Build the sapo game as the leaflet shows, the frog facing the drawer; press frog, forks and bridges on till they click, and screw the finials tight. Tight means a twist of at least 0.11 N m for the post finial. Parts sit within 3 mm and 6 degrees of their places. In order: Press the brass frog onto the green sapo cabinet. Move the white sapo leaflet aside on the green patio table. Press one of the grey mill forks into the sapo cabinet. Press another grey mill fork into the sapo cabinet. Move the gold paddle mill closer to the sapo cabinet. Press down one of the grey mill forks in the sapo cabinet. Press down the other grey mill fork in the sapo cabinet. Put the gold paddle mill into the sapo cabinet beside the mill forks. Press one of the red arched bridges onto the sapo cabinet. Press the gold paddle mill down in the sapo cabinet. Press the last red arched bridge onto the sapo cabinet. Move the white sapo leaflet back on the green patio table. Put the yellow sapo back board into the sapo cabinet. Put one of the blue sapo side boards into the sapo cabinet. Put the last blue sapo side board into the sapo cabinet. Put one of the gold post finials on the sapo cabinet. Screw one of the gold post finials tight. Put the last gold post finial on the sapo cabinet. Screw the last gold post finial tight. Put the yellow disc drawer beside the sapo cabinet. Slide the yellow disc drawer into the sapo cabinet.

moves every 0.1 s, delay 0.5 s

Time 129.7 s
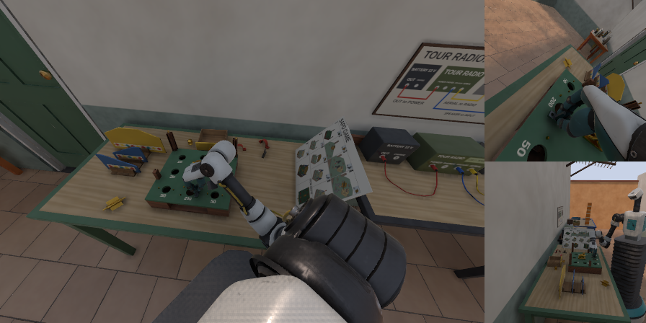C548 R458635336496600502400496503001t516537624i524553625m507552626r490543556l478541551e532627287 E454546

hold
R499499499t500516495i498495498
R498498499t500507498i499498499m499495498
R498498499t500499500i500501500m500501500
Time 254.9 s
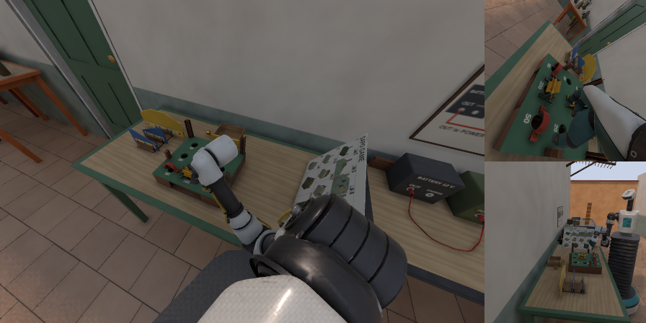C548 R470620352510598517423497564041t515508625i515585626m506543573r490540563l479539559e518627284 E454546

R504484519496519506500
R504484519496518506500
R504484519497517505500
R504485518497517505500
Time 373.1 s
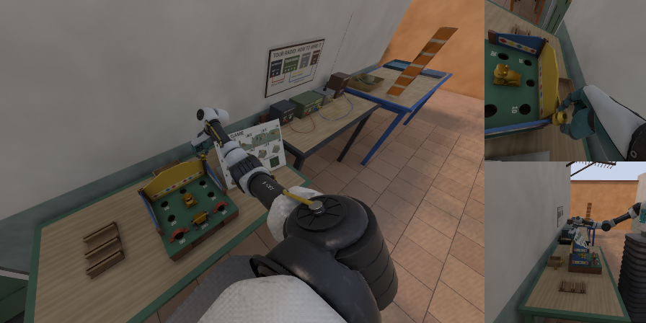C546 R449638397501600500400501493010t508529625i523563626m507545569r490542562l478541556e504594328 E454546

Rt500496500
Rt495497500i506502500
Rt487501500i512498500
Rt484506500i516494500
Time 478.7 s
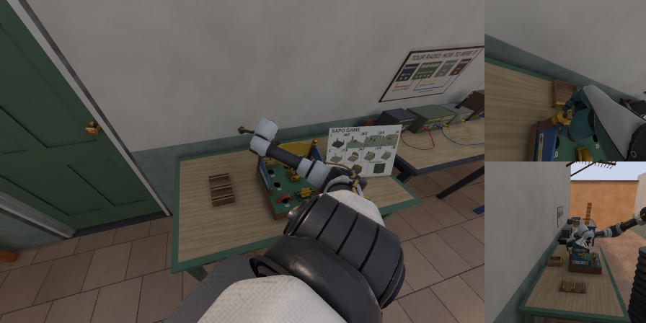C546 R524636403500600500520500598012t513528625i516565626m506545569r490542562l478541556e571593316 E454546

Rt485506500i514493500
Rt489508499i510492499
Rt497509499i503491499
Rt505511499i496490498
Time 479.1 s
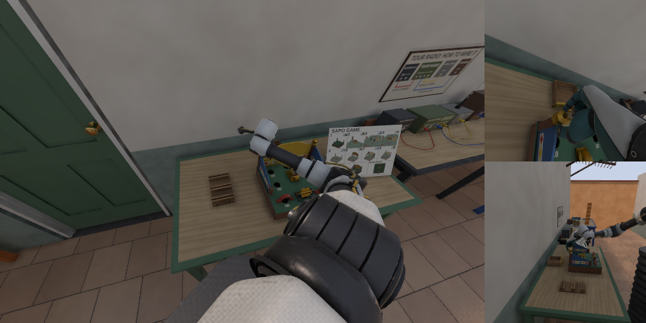C546 R524636403500600500520500598018t513524625i517569626m506545569r490542562l478541556e571593316 E454546

Rt509512499i493488497
Rt510506500i494490497
Ri495491497
Rt510505500i494491497
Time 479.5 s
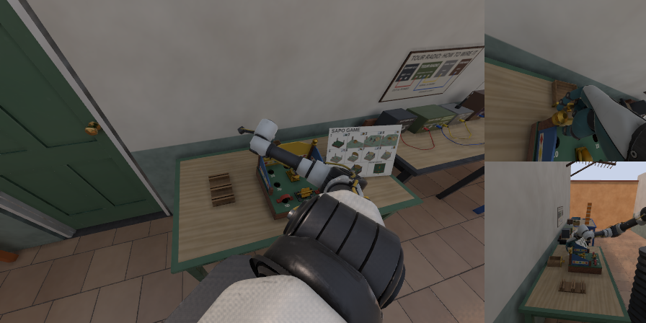C546 R524636403500600500520500598007t498531624i531561625m506545569r490542562l478541556e571593316 E454546

Rt510506498i493491496
Rt511506498i493491496
Rt511507497i493490496
Rt512509497i494490496
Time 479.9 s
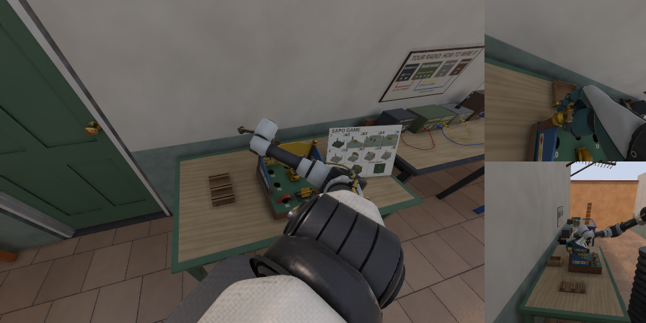C546 R524635403500600500520500598004t502534624i529560626m506545569r490542562l478541556e571593316 E454546

Rt511510497i495489496
Rt509511497
Rt504499500i498500500
Rt502496500i499503500
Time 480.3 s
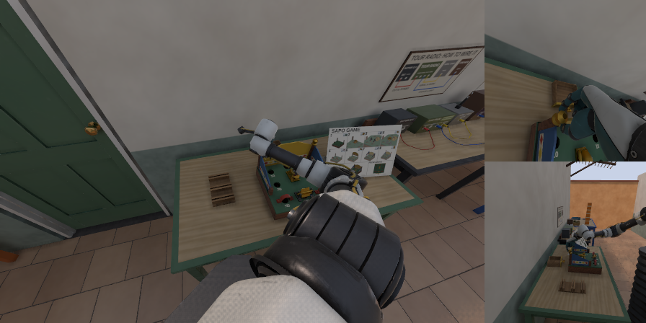C546 R524636403500600500520500598009t507530624i522564626m506545569r490542562l478541556e571593316 E454546

Rt501495500i500504500
Rt497497500i504502500
Rt490501500i510499500
Rt485505500i514495500
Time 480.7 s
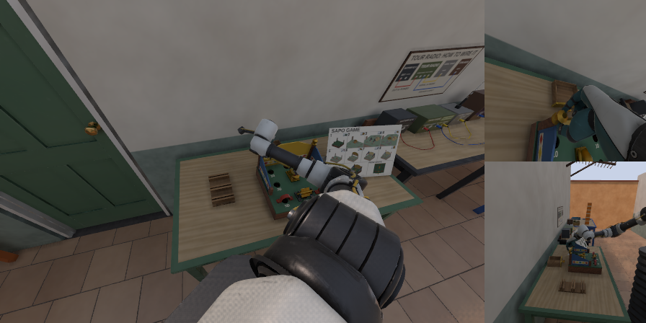C546 R524636403500600500520500598013t514527624i516565626m506545569r490542562l478541556e571593316 E454546

Rt486508500i512493500
Rt494508499i506492499
Rt502510499i498491498
Rt509512499i494488497
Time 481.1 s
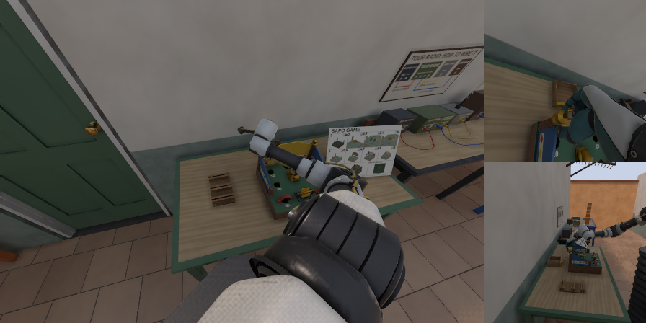C546 R524636403500600500520500598018t511523625i520568626m506545569r490542562l478541556e572593316 E454546

Rt510507500i493490497
hold
Rt509506499i494491497
Rt510506499i494491497
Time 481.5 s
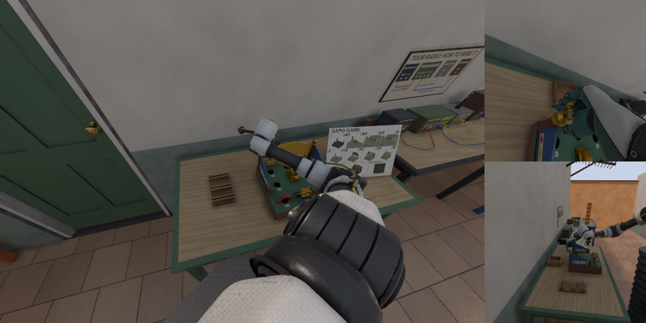C546 R524636403500600500520500598005t500533624i531560625m506545569r490542562l478541556e571593316 E454546

Rt511506498i493491496
Rt512507498i493491496
Rt511508497i493490496
Rt511510497i494489496
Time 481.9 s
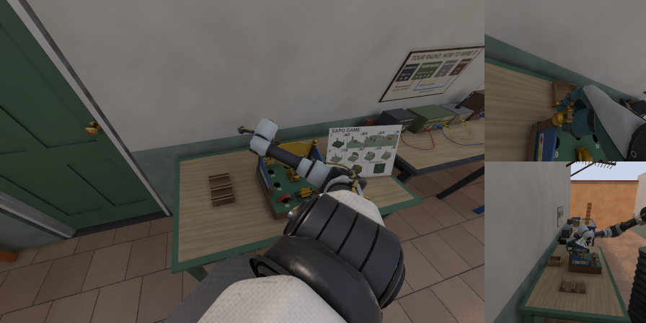C546 R524635403500600500520500598004t503533624i528561626m506545569r490542562l478541556e571593316 E454546

hold
Rt504500500i497500500
Rt502498500i499502500
Rt501495500i499504500
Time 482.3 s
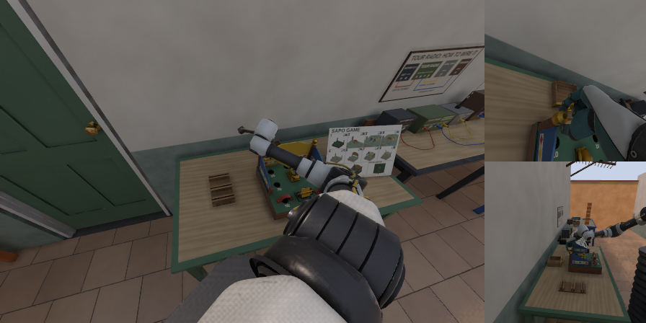C546 R524636403500600500520500598011t509529625i521564626m506545569r490542562l478541556e571593316 E454546

Rt499496500i502503500
Rt493499500i507501500
Rt487504500i513496500
Rt485507500i514493500
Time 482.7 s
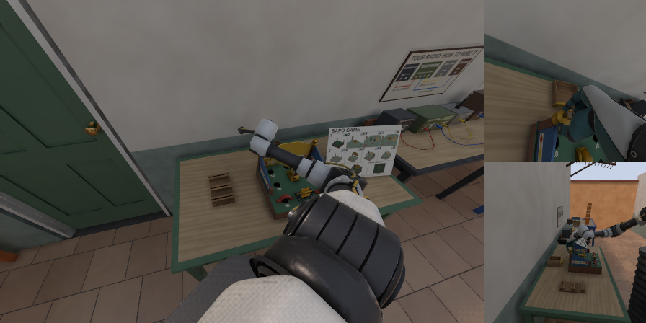C546 R524636403500600500520500598014t514527625i515566626m506545569r490542562l478541556e571593316 E454546

Rt490508499i509492499
Rt499509499i501491498
Rt507511499i495489498
Rt509511499i493488497
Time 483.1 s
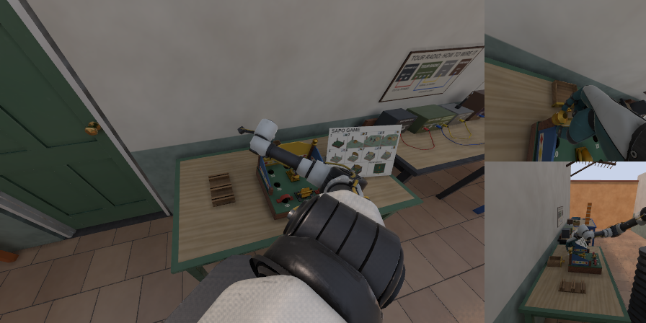C546 R524636403500600500520500598018t510523625i520569626m506545569r490542562l478541556e572593316 E454546

Rt509506500i494491498
Rt509506500i494491497
Rt510506499i494491496
Rt510506498i493491496
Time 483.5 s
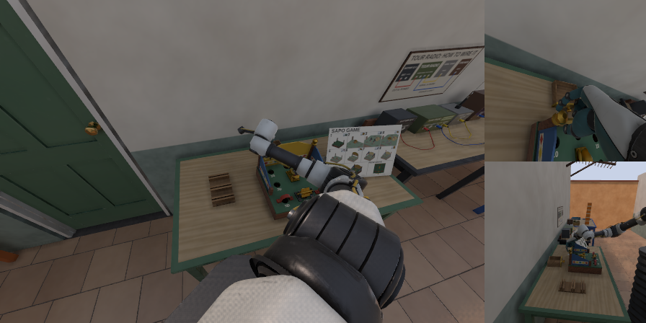C546 R524636403500600500520500598003t501534624i531560625m506545569r490542562l478541556e571593316 E454546

Rt511507498i492491496
Rt512508497i493490496
Rt511509497i494490496
Rt510511497i496489497
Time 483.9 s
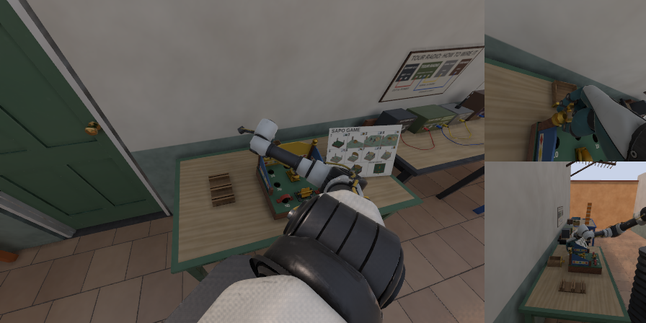C546 R524635403500600500520500598005t503533625i528561626m506545569r490542562l478541556e571593316 E454546

Ri497488497
Rt503499500i498501500
Rt501496500i499504500
Rt500495499
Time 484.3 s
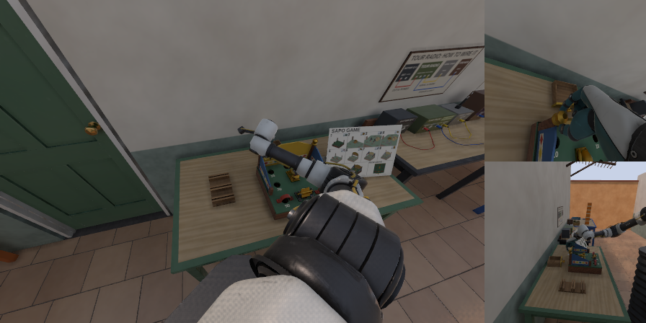C546 R524636403500600500520500598011t511529624i519565626m506545569r490542562l478541556e571593316 E454546

Rt495497500i505502500
Rt489501500i511498500
Rt485506500i515494499
Rt487508500i512493500
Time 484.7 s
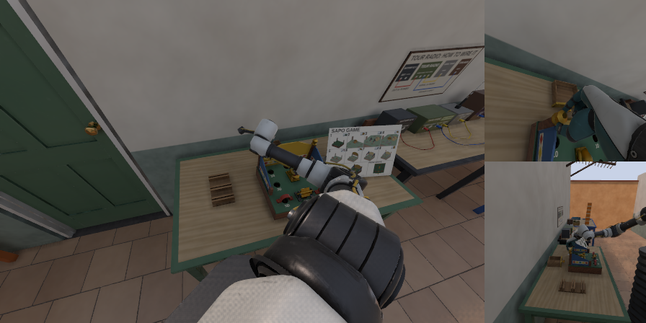C546 R524636403500600500520500598015t515526625i515567626m506545569r490542562l478541556e571593316 E454546

Rt495509500i504492499
Rt504511499i497490498
Rt509512499i493488497
Rt510507499i493490497
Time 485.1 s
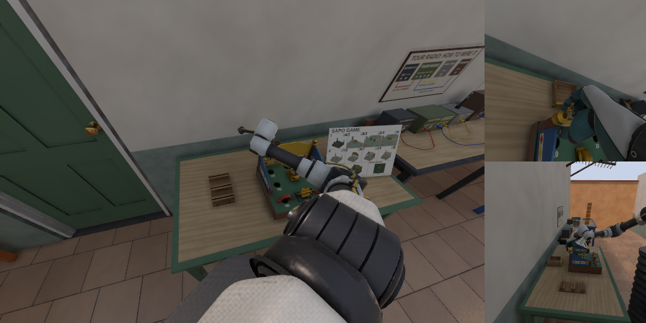C546 R524636403500600500520500598015t504525625i526566626m506545569r490542562l478541556e571593316 E454546

hold
Rt509505499i494491497
R500499498t510505499i494491497
Rt511506498i494491496
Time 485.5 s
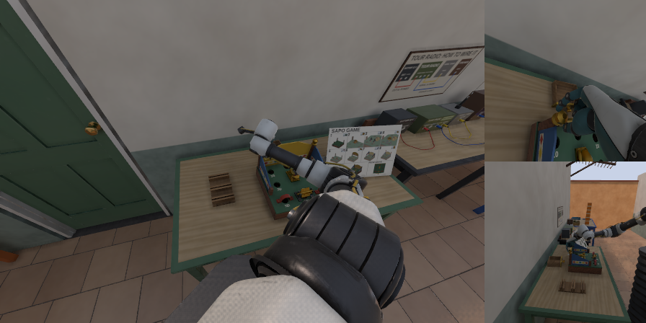C546 R524636403500600500520500598002t501536624i530560625m506545569r490542562l478541556e571594316 E454546

Rt511507498i493491496
Rt511509497i493490496
Rt510510497i494489496
Rt509511497
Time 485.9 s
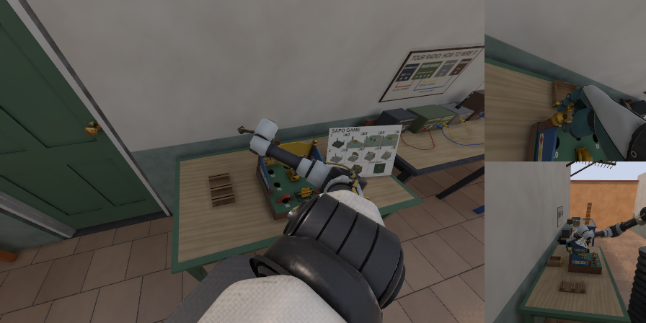C546 R524636403500600500520500598006t504533624i526562626m506545569r490542562l478541556e571593316 E454546

Rt504499500i498500500
Rt502497500i499503500
Rt501495500i499504500
Rt498497500i503503500
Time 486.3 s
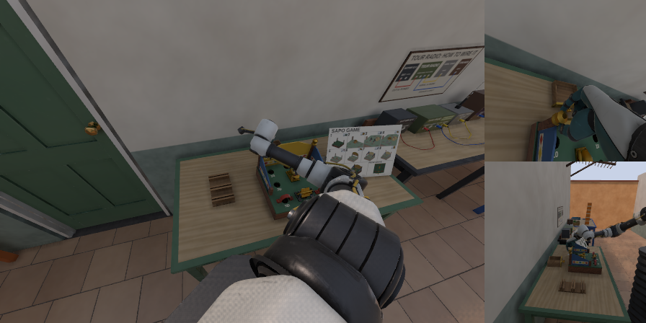C546 R524636403500600500520500598011t511528625i518565626m506545569r490542562l478541556e572593316 E454546

Rt491500500i508500500
Rt486504500i513496500
Rt485507500i513493500
Rt492508499i508492499
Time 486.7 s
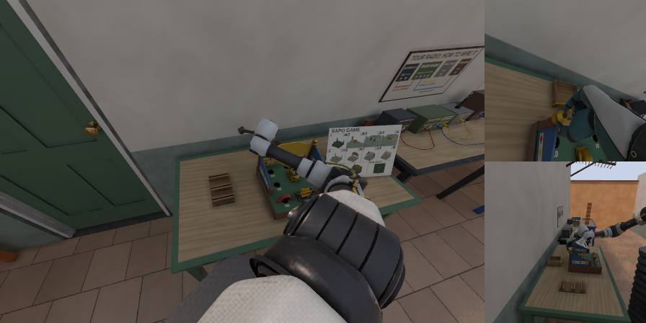C546 R524636403500600500520500598016t515525625i515568626m506545569r490542562l478541556e572593316 E454546

Rt501510499i500491498
Rt508512499i494489497
Rt509511499i493488497
Rt509505500i494490498
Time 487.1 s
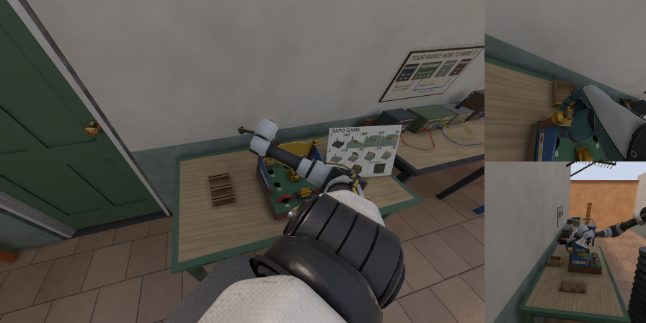C546 R524636403500600500520500598013t501527625i528565626m506545569r490542562l478541556e572593316 E454546

Rt509504499i494491497
Rt510504499
Rt510505498i493491496
Rt510506498i493491496
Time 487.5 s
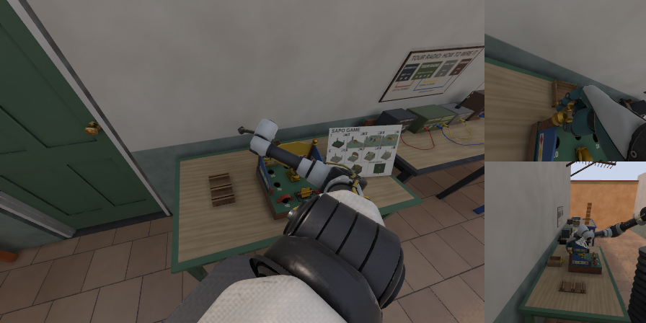C546 R524636403500600500520500598001t502536624i529560625m506545569r490542562l478541556e572593315 E454546

Rt511508497i493490496
Rt511509497i495489496
Rt510510497i496489496
Ri498488497
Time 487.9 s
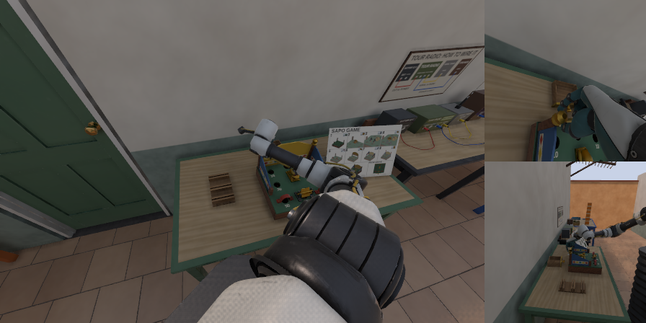C546 R524636403500600500520500598007t505532624i526562626m506545569r490542562l478541556e572593316 E454546

Rt503498500i498501500
Rt501495500i499504500
Rt499495500i501504500
Rt494498500i506502500
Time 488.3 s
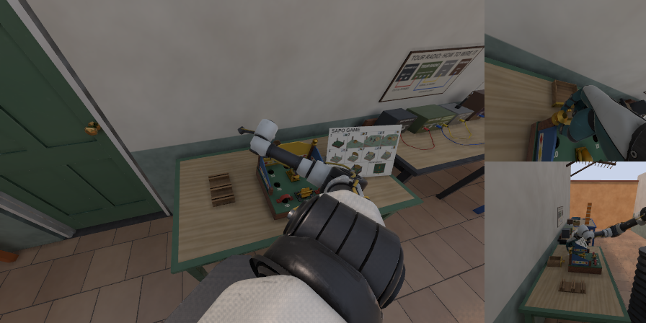C546 R524636403500600500520500598012t513528624i517565626m506545569r490542562l478541556e572593316 E454546

Rt488502500i512498500
Rt485507500i514493500
Rt489508500i510492500
Rt497509500i503491499
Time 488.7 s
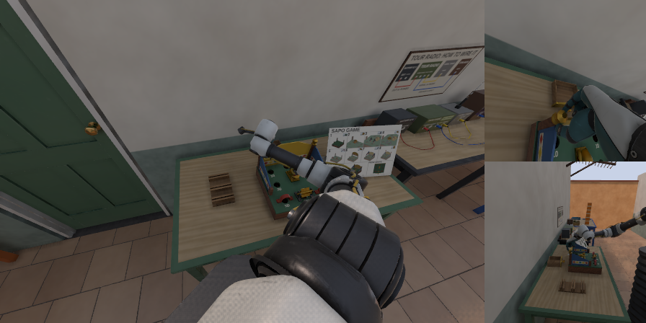C546 R524636403500600500520500598017t515524624i515568626m506545569r490542562l478541556e572593316 E454546

Rt505511499i496490497
Rt509512499i493488497
Rt509506499i493490497
Rt509505499
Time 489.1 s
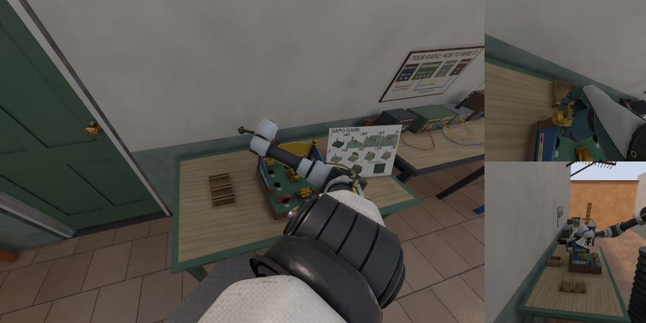C546 R524636403500600500520500598011t499528625i531563626m506545569r490542562l478541556e572593316 E454546

Rt510505499i494491496
Rt510506499i494491496
Rt510507498i493491496
Rt511507497i493490496
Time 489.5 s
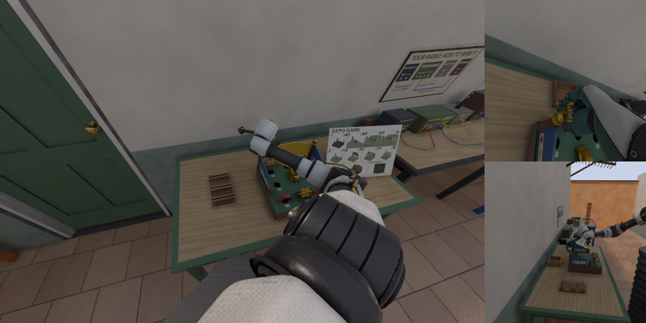C546 R524636403500600500520500598002t501535624i529560626m506545569r490542562l478541556e572593315 E454546

Rt511508497i494489496
Rt510510497i495489496
Rt509511497
Rt504499500i497500500
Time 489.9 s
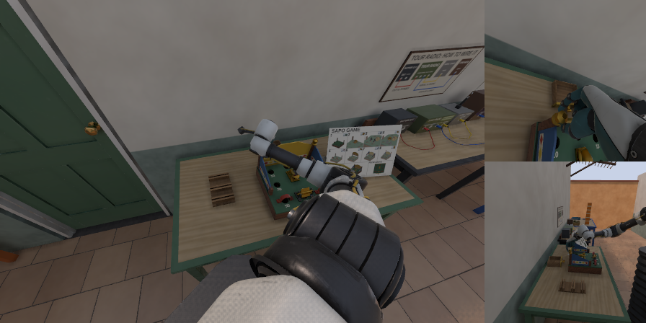C546 R524636403500600500520500598008t506531625i524563626m506545569r490542562l478541556e572593315 E454546

Rt504496500i499503500
Rt503495500i500504500
Rt498497500i504503500
Rt490500500i510499500
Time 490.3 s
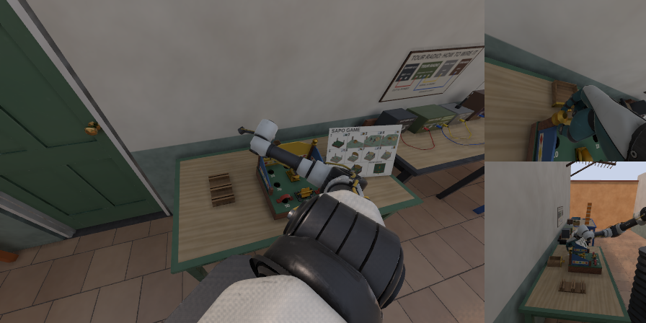C546 R524636403500600500520500598011t512528624i516565625m506545569r490542562l478541556e572593315 E454546

Rt485505500i514495500
Rt486508500i513493500
Rt494509500i506492499
Rt503510499i498490498
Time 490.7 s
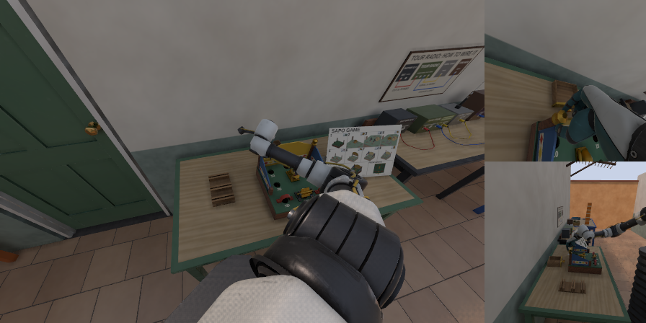C546 R524636403500600500520500598018t514524624i516569626m506545569r490542562l478541556e572593316 E454546

Rt508512499i493488497
Rt510507500
Ri494491497
Rt509505499i494491497
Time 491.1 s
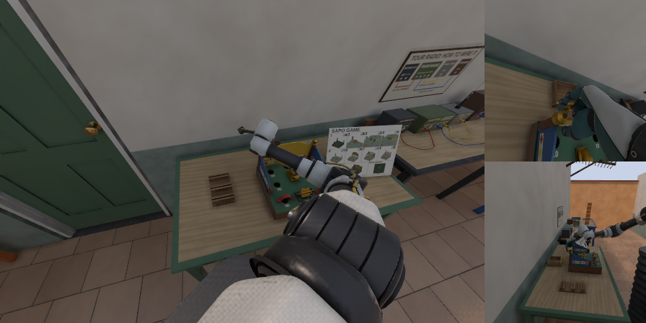C546 R524636403500600500520500598008t498530625i532562626m506545569r490542562l478541556e572593316 E454546

Rt510505499i493491497
Rt512505498i493491496
Rt513505498i493491496
Rt514506498i493491496
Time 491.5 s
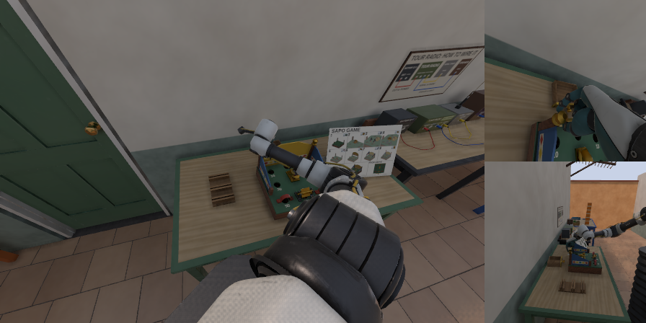C546 R524636403500600500520500598002t502535624i529560626m506545569r490542562l478541556e572593316 E454546

R499498498t514507498i494490496
Ri495489496
Rt509507498i498489497
R496497499500500501500t508503499i500495498
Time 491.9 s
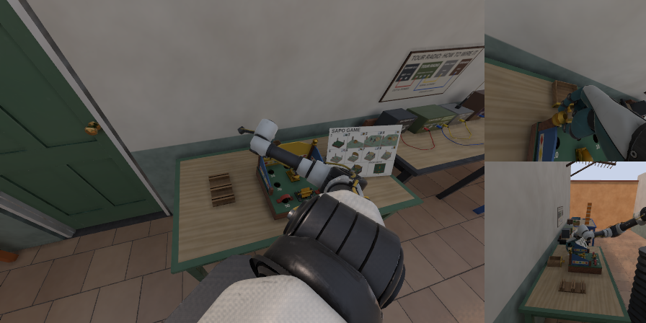C546 R524636403500600500520500598005t504533623i524563626m506545569r490542562l478541556e572593315 E454546

Rt507495501i500502500
Rt507491501i499506500
hold
Ri500503500
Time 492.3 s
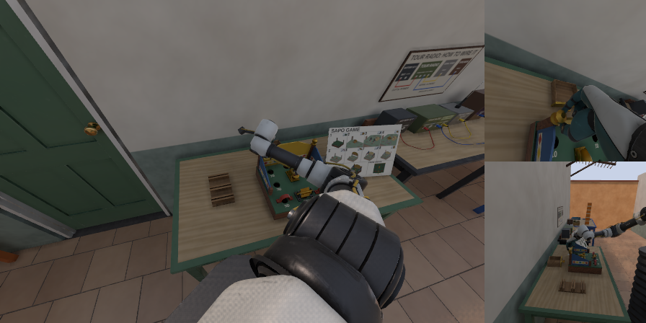C546 R525636403501600500520500598007t508532623i516563625m506545569r490542562l478541556e571593315 E454546

hold
R500499499
hold
Rt500501500i500501500m500499503r500499501l500499501
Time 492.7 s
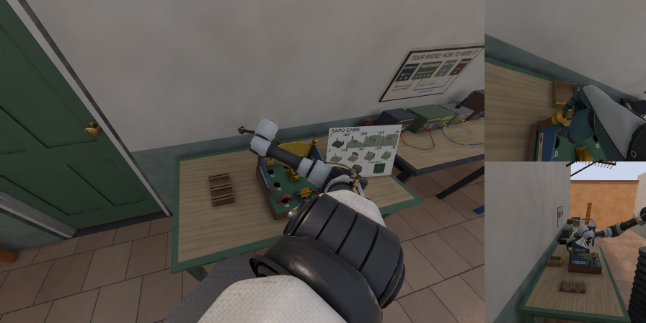C546 R524636403500600500520500598017t514524624i515568625m506545569r490542562l478541556e572593316 E454546

Rm500499504r500500502l501498503
Rm500499504r500500502
R499499499r500500502
R498499498l500500501
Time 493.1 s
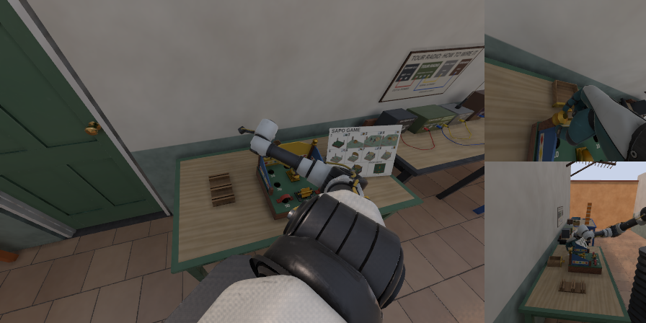C546 R524636403500600500520500598019t515523624i515569625m506545569r490542562l478541556e572593316 E454546

Rr500499501
hold
Rr500499501
hold
